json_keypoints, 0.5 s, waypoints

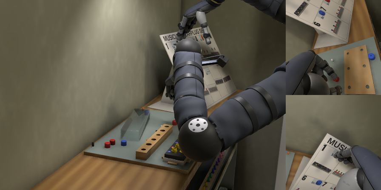R 550 46 259, 0 0 -100, 100 0 0, 96, tips 15 -12 123, 21 106 124, 4 106 125, -13 107 122, -28 104 102. L 450 216 70, 1 -1 -100, -72 69 -1, 6, tips 15 -32 125, 16 -62 126, 6 -43 74, -10 -41 66, -22 -39 59. Camera -274 1198 446, 65 -71 -27, -74 -68 3
{"right": {"points": [550.4, 46.3, 378.9, 492.5, 46.2, 258.9, 608.5, 46.2, 258.9], "thumb": [14.9, -11.9, 123.1], "index": [21.1, 105.6, 124.2], "middle": [3.9, 106.2, 125.3], "ring": [-12.6, 106.7, 121.6], "little": [-28.2, 104.3, 102.2]}, "left": {"points": [449.6, 217.8, 189.5, 441.0, 225.3, 69.4, 459.7, 207.5, 69.7], "thumb": [14.9, -31.6, 124.6], "index": [15.7, -61.8, 125.6], "middle": [6.2, -43.1, 73.8], "ring": [-9.6, -40.7, 65.8], "little": [-21.7, -38.9, 59.5]}}

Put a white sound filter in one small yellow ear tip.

{"right": {"points": [550.3, 46.2, 378.9, 492.3, 46.2, 258.9, 608.3, 46.2, 258.9]}, "left": {"points": [520.6, 161.4, 182.2, 516.8, 165.8, 61.7, 533.9, 149.5, 62.9], "thumb": [14.9, -33.6, 124.6], "index": [15.8, -59.8, 125.6], "middle": [6.6, -43.3, 73.2], "ring": [-9.6, -40.7, 65.9], "little": [-21.5, -38.9, 59.5]}}
